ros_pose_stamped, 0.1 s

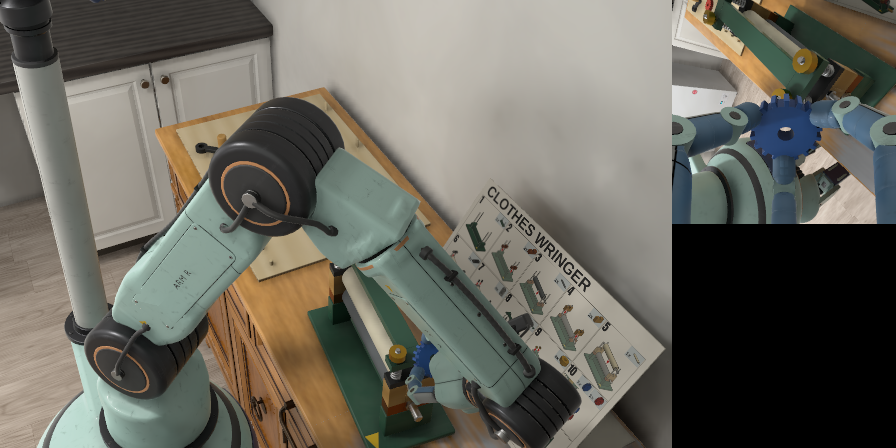R 333 -154 275, 8 76 -64, -7 -64 -77, 38, tips 0 -26 145, 24 14 145, -23 13 145. Base. Camera -51 -643 1061, 32 67 -67, 90 -43 1
pose: {position: {x: 0.3330, y: -0.1544, z: 0.2753}, orientation: {x: -0.905, y: 0.048, z: -0.020, w: 0.422}}
gripper: {position: 0.0380}
thumb: {thumb_x: 0.0000, thumb_y: -0.0260, thumb_z: 0.1453}
index: {index_x: 0.0244, index_y: 0.0142, index_z: 0.1453}
middle: {middle_x: -0.0231, middle_y: 0.0135, middle_z: 0.1449}
base: {forward: 0.0000, left: 0.0000, turn_left: 0.000}

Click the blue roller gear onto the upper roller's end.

pose: {position: {x: 0.3340, y: -0.1519, z: 0.2612}, orientation: {x: -0.886, y: 0.044, z: -0.028, w: 0.461}}
gripper: {position: 0.0234}
thumb: {thumb_x: 0.0000, thumb_y: 0.0010, thumb_z: 0.1314}
index: {index_x: -0.0092, index_y: -0.0052, index_z: 0.1242}
middle: {middle_x: 0.0096, middle_y: -0.0050, middle_z: 0.1239}
